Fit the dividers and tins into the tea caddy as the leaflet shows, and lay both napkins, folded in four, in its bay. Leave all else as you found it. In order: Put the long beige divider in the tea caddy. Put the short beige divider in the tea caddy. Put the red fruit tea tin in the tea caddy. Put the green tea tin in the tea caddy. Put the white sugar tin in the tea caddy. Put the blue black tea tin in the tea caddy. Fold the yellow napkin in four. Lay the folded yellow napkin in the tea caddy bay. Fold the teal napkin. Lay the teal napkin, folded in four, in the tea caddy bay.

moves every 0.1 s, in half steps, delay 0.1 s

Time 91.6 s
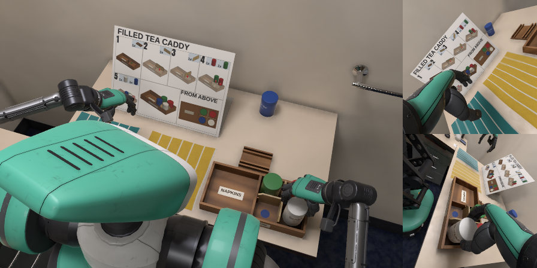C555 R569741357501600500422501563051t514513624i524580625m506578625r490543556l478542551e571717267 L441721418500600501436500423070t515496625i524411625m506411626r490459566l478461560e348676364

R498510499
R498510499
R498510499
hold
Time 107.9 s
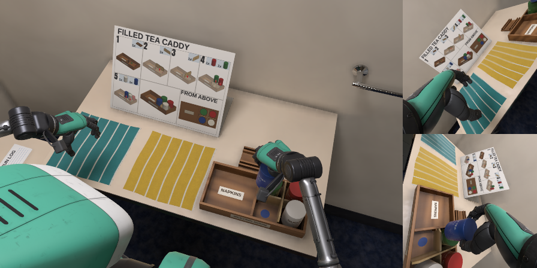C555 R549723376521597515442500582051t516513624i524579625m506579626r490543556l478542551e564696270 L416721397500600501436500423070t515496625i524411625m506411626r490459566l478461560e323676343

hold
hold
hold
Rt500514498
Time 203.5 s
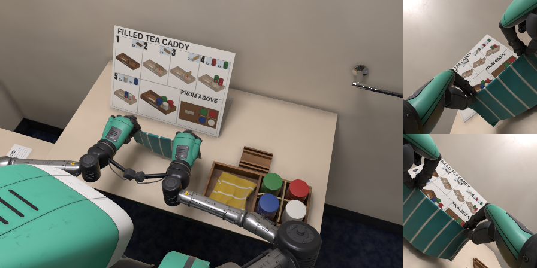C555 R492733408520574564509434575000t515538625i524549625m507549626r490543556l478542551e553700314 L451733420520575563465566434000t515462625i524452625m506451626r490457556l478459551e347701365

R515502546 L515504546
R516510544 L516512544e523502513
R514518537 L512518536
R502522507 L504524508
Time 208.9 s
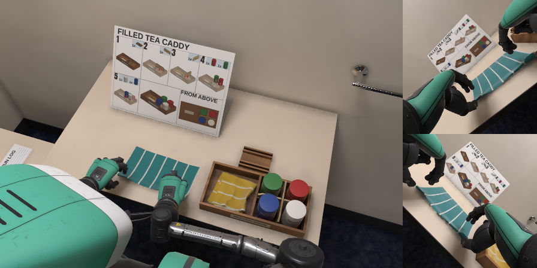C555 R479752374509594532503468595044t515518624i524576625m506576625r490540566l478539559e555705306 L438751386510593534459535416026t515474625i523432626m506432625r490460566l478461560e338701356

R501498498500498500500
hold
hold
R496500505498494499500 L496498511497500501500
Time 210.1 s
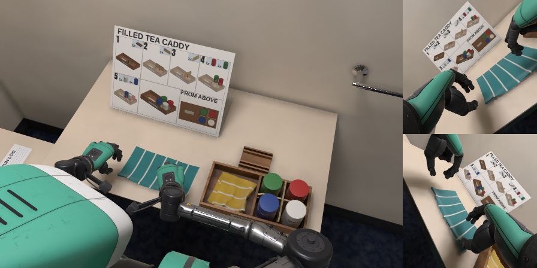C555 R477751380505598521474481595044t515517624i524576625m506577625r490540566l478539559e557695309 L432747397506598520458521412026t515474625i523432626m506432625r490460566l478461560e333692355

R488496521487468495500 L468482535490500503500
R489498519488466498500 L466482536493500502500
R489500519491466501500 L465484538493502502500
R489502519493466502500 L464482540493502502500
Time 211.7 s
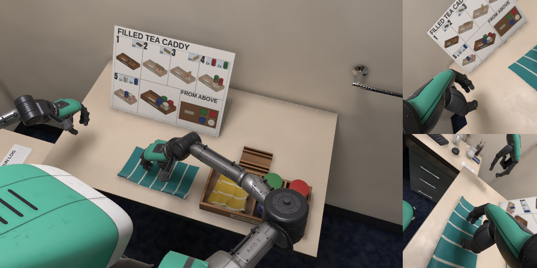C555 R466756395500600500408500539044t515517624i524576625m506577625r490540566l478539559e545689329 L404735423500600500455501411026t515474625i523432626m506432625r490460566l478461560e326681348

R499500502500498500500
R501500498
hold
L500500500
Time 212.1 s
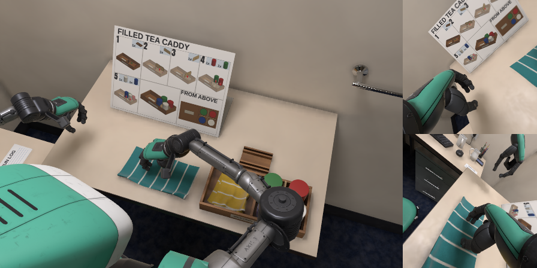C555 R466756395500600500407500537044t515517624i524576625m506577625r490540566l478539559e545689329 L403735423500600500455501411026t515474625i523432625m506432625r490460566l478461560e326681347

R499504502e497496503
R499512502
R502516501
R504520499
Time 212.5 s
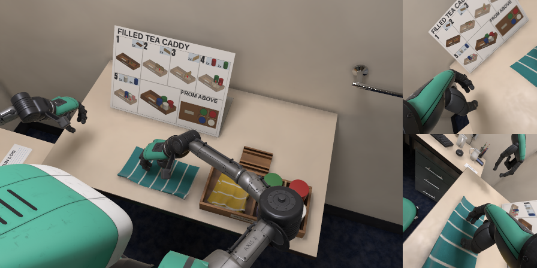C555 R466757396500600500407500537044t515517624i524576625m506577625r490540566l478539559e544689329 L403735423500600500455501411026t515474625i523432626m506432625r490460566l478461560e326680347

R504518501502498501500
R502514501
R499506502
hold
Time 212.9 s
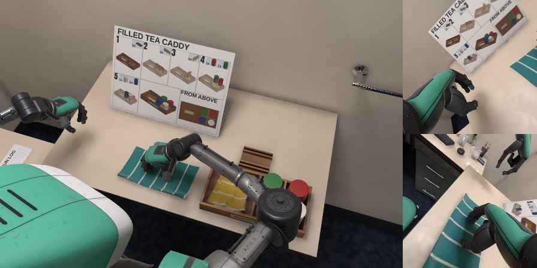C555 R467761396500600500407500536044t515517624i524576625m506577625r490540566l478539559e544691329 L403735423500600500455501411026t515474625i523432625m506432625r490460566l478461560e326681347

hold
R501500498
hold
R500502500
R500504500
R500506500
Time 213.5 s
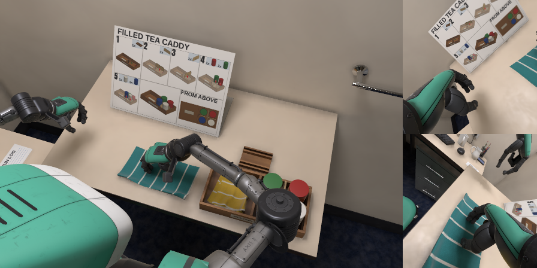C555 R467762396500600500407500536044t515517624i524576625m506577625r490540566l478539559e543692329 L403735423500600500455501411026t515474625i523432625m506432625r490460566l478461560e326681347

R500506500
R500506500
R501506498
R501506498
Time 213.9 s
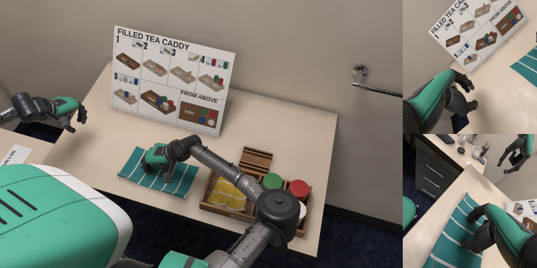C555 R467763396500600500407500536044t515517624i524576625m506576625r490540566l478539559e543692329 L403735423500600500455501411026t515474625i523432625m506432625r490460566l478461560e326680347

hold
hold
Rt500505500i500495500m500495500
hold
Ri500495500m500495500
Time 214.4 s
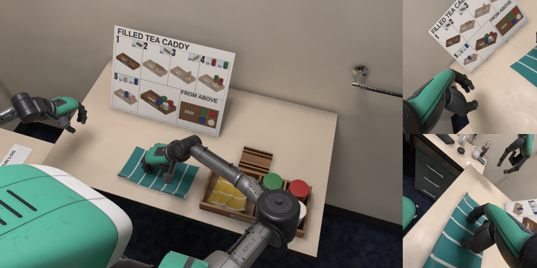C555 R467763396500600501407500536042t515518624i524575625m506575625r490540566l478539559e543692329 L403735423500600500455501411026t515474625i523432626m506432625r490460566l478461560e326681347

Rt500504500i500495500m500495500
Ri500495500m500495500
Rt500504500i500495500m500495500
Rt500504500i500495500m500495500
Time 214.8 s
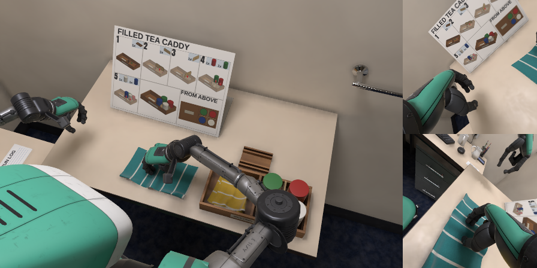C555 R467763396500600501407500536030t515523624i524567625m506568625r490540566l478539559e543692329 L403735423500600500455501411026t515474625i523432626m506432625r490460566l478461560e326681347

Rt500504500i500495500m500495500
Rt500504500i500495500m500495500
Rt500504500i500495500m500495500
R500504500t500504500i500496500m500495500
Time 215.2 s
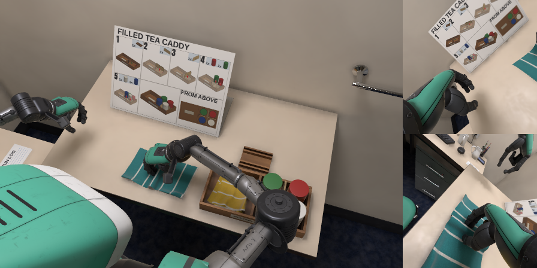C555 R467763396500600501407500536021t515526624i524562625m506562625r490540566l478539559e543692329 L403735423500600500455501411026t515474625i523432625m506432625r490460566l478461560e326681347

Rt500504500i500496500m500495500
Rt500504500i500496500m500495500
R501506498t500505500i500496500m500495500
Rt500505500i500496500m500495500
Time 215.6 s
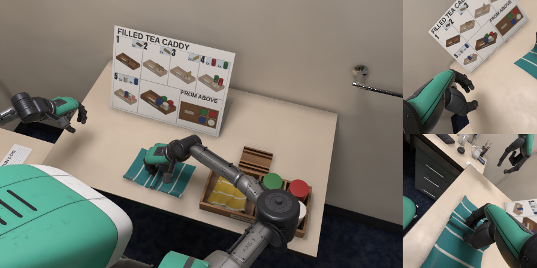C555 R467763396500600500407500536009t515531624i524555625m506555625r490540566l478539559e543692329 L403735423500600500455501411026t515474625i523432626m506432625r490460566l478461560e326681347

Rt500505500i500496500m500495500
Rt500505500i500496500m500495500
Rt500505500i500496500m500495500
Rt501503500m500498500
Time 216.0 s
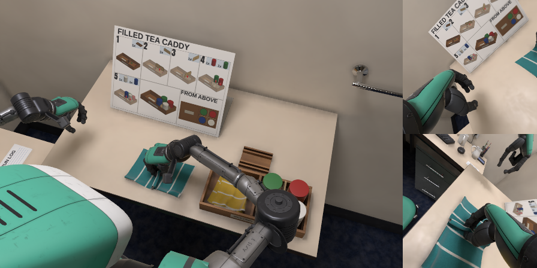C555 R466763396500600501407500536001t514535625i524551626m507550626r490540566l478539559e543692329 L403735423500600500455501411026t515474625i523432626m506432625r490460566l478461560e326681347

Rt501508498m499497498r500500499
Rt502513496i498495498m499494497r500500497l501500498
Rt502515496i498494498m499493497
Rt502514496r500500497l501501497
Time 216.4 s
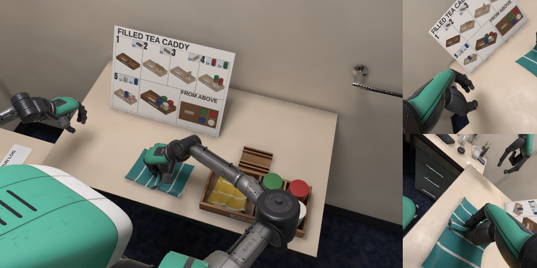C555 R467763396500600501407500536000t514536625i524550626m506549626r490540565l479539559e543692329 L403735423500600500455501411026t515474625i523432626m506432625r490460566l478461560e326681347

Rr500500497
Ri498494498r500500497l500500498
Rr500500497l500500498
Rl500500498
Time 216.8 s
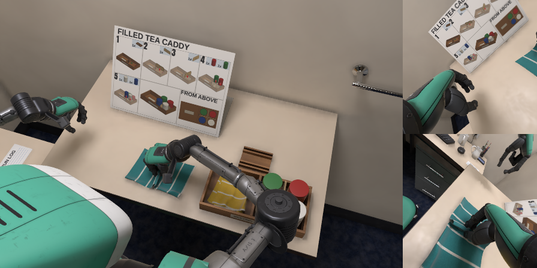C555 R466763396500600501407500536000t514536625i524549625m506548626r490540561l479540555e543692329 L403735423500600500455501411026t515474625i523432626m506432625r490460566l478461560e326681347

Rr500501497l500501498
Rl500501498
Rr500501498l500501498
Rr500501498
R501506498l500501499
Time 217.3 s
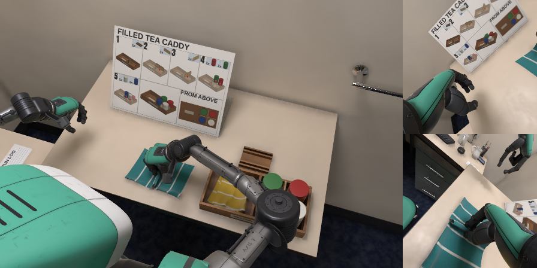C555 R466763396500600501407500536000t514536625i524549625m506548626r490541557l478541552e543692329 L403735423500600500455501411026t515474625i523432625m506432625r490460566l478461560e326681347

R501498498r500501499
R501488498r500502499
R502472501
R501460503
R499452502
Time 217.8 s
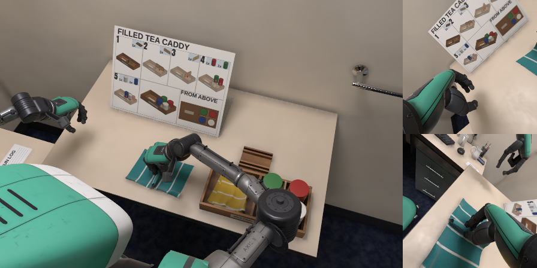C555 R467760396500600500407500536000t514536625i524549625m506549626r490543556l478542551e544691329 L403735423500600500455500411026t515474625i523432626m506432625r490460566l478461560e326681347

R500450500
R501448498
R499446497498500499500e506472500
R499446497
